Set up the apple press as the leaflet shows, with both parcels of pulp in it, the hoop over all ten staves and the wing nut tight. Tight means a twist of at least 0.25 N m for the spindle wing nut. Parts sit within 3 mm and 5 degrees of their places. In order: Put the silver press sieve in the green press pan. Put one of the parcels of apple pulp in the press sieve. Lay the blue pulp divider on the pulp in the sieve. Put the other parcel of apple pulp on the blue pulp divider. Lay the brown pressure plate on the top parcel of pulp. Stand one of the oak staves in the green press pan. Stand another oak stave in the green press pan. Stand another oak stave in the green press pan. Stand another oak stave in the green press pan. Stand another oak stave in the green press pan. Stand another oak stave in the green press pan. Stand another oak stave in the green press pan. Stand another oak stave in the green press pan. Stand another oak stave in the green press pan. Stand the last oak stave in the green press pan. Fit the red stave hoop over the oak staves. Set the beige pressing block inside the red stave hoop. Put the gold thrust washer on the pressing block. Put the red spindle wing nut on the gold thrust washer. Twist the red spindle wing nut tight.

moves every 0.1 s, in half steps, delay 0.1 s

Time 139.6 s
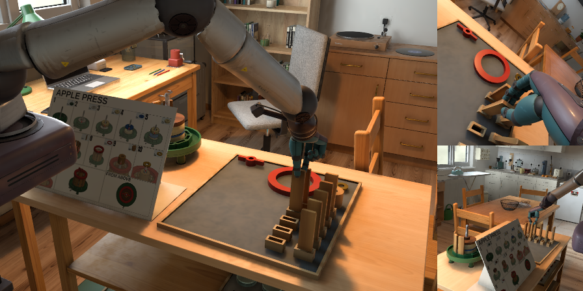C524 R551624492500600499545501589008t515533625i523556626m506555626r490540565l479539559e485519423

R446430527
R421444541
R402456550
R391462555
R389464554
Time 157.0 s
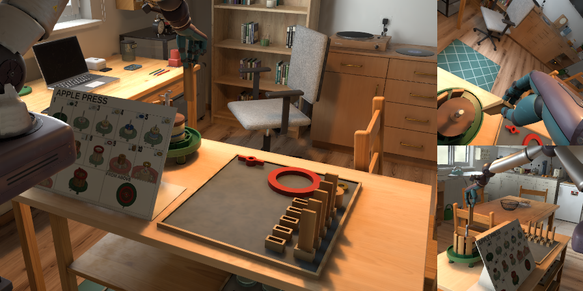C524 R477584591499600497553503585008t515533625i524555625m506556626r490540564l479539558e434496495

R460510561
R476516533
R491514511
hold
hold
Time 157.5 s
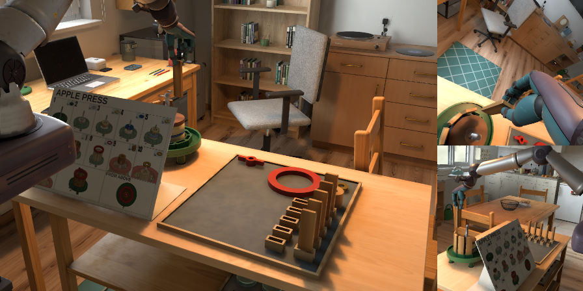C524 R467586606500600496555503584008t515533625i524555625m506556626r490540564l479539558e428504503

hold
hold
hold
R502498494
R504498495
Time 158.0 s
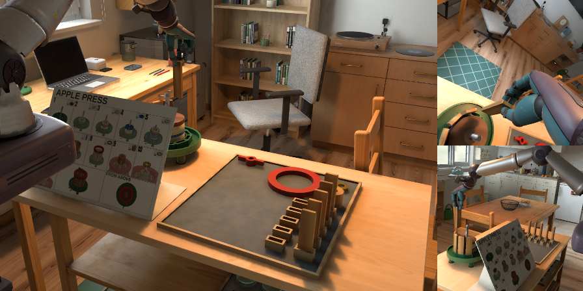C524 R467587606500600497555503584008t515533625i524555625m506556626r490540564l479539558e428505503

R504498495
hold
hold
hold
R502510496501500503500
R503524497501498503500
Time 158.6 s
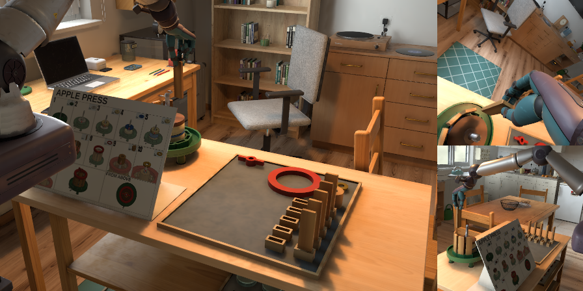C524 R468587606500600497555503584008t515533625i524555625m506556626r490540564l479539558e429504503

R503552497
R501574498
R499594497
R499598497
R502590496
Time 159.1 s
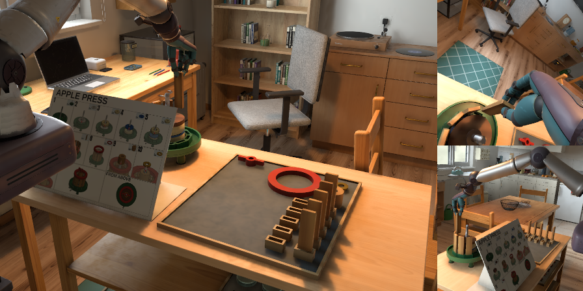C524 R468596606499600497554503584008t515533625i524555625m506556626r490540564l479539558e430510506

R502574496
R502558496
R499548497
R499544497
R501542498
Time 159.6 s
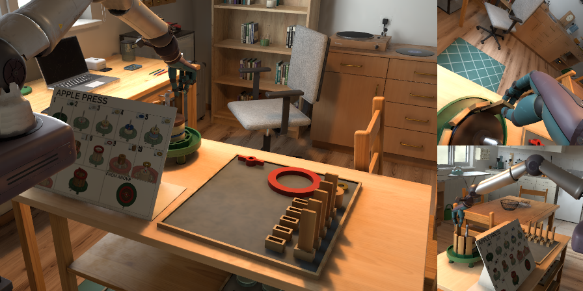C524 R468614606499600497554503584008t515533625i524555625m506556626r490540564l479539558e430518509

R502536496
R502528496
R500518496
hold
hold
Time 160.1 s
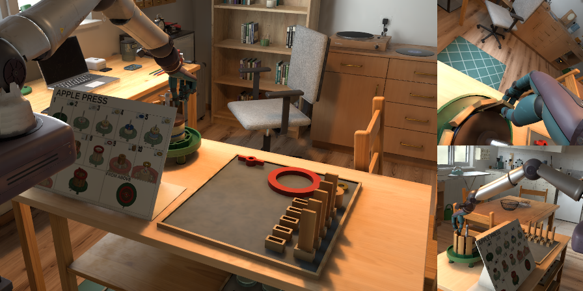C524 R468621606499600497554503584008t515533625i524555625m506556626r490540564l479539558e430522511

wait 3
Rt500501500i500499500
Rt501500500i500501500m500500501
Rt500498500i500502500m500502500
Rt500496500i500505500m500505500
Rt500492500i500510500m500511499
Rt500495500m500509500r500500501l500500501
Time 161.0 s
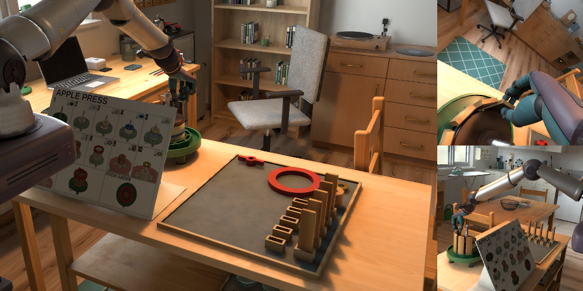C524 R468622606499600497554503584011t515531625i524557625m506558626r490540564l479539558e430523511

Rt500498500
Rm500501500
R501498498r500500501
hold
R502488496e510498496
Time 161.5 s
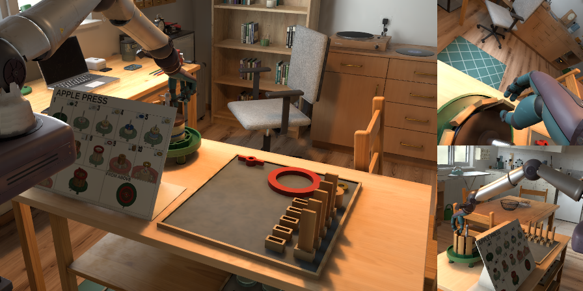C524 R468621606499600497554503584025t515526625i524566625m507566625r490540565l479539559e430523511

R505470493
R524450479
R549438460
R573436439502498501500
R589440424
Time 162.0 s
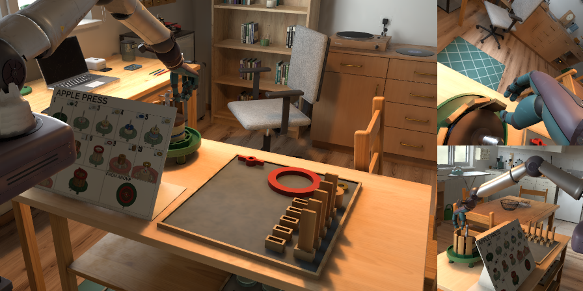C524 R470617605499600497554503584024t515527625i524566625m507566625r490540566l479539559e433518508

R593448415
R594454409500498500500
R590462401500496500500
R584472394
R579480387
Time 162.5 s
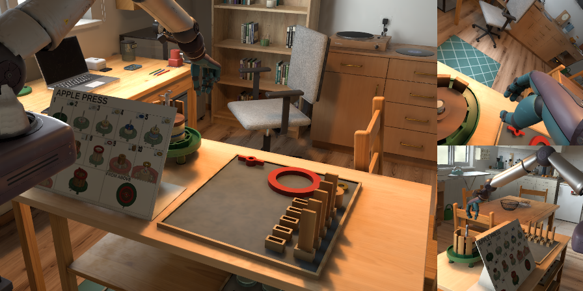C524 R487606589499600498553502585024t515527625i524566625m507566625r490540566l479539559e446505495

R572488382500498500500
R567494378
R564500375500498500500
R562502374
R559506373500498500500
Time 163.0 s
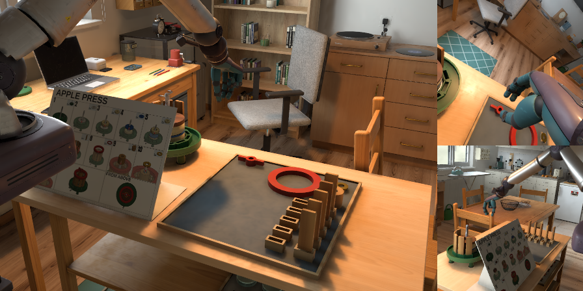C524 R504603566499600498551502586024t515527625i524566625m506566625r490540566l479539559e458498477

R557508372
R553510370502498501500
R552512372
R550512372502498501500
R549514371500498500500
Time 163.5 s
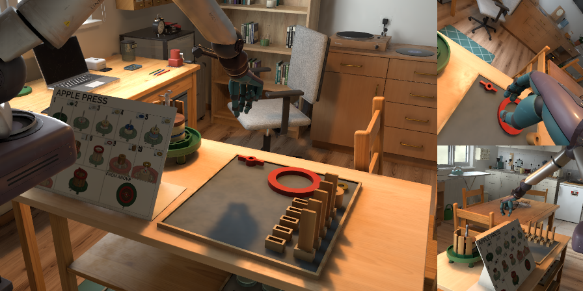C524 R517605537499600499550501586024t515527625i524566625m507566625r490540566l479539559e468496456

R547516370500498500500
R547516370500498500500
R546516372
R546518372500498500500
R544518371
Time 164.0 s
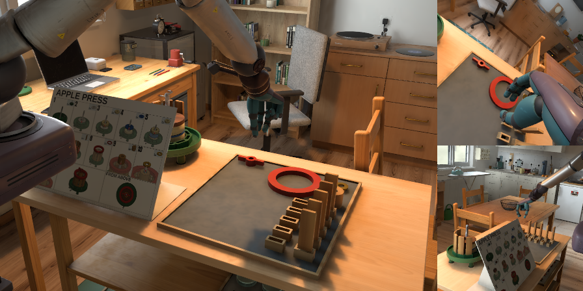C524 R527608514500600499549501587024t515527625i524566625m507566625r490540566l479539559e475499432

R545518369500498500500
R545516369501498498500e502552380
R544518371503498499500e498556384
R546516372e492558393
R546516372500498500500
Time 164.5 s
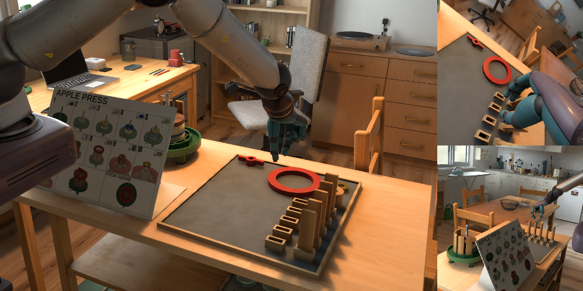C524 R537612484500600499548501588024t515527625i524566625m507566625r490540566l479539559e477508408

R546516372500498500500
R542518377500498500500
R540524387
R529526413500498500500
R518530445
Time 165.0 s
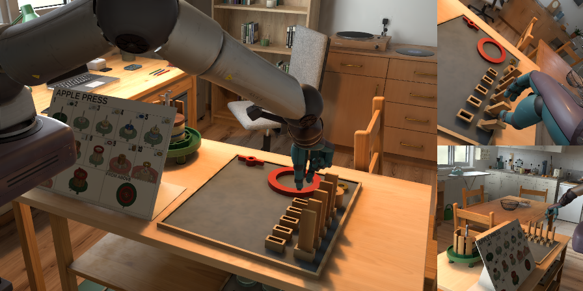C524 R547616459500600500547500588024t515527625i524566625m507566625r490540566l479539559e474520390

R507524473
R502514490
hold
hold
hold
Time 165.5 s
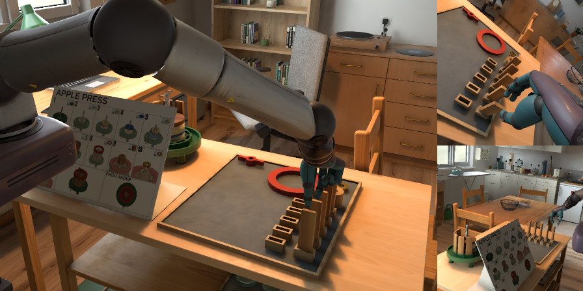C524 R550620451500600500546500589024t515527625i524566625m507566625r490540566l479539559e474525387

hold
hold
R497498503
hold
R497498503
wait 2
R497514501
R497530501
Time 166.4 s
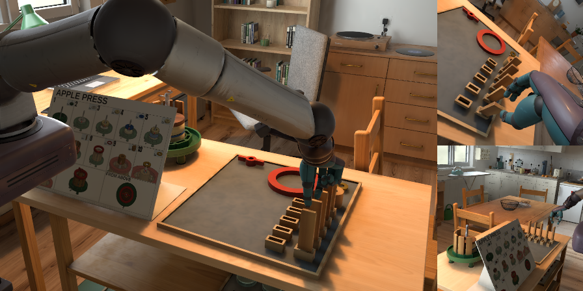C524 R550620452500600500546500589024t515527625i524566625m507566625r490540566l479539559e474525387

R497544501
R497546501
R497540501501500498500
R497530501
hold
